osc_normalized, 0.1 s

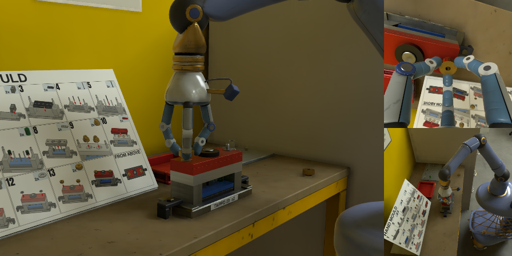R 445 267 120, 1 1 -100, 23 97 1, 24, tips 0 -20 146, 17 10 147, -17 10 146. Base. Camera -137 834 295, 70 -70 -16, -71 -71 1

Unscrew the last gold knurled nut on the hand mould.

[0.000, 0.000, 0.000, -0.004, 0.001, 0.337, 0.87, 0.000, 0.000, 0.000, 0.000, 0.000, 0.000, 0.000, 0.000, 0.000, 0.000, 0.000, 0.000]
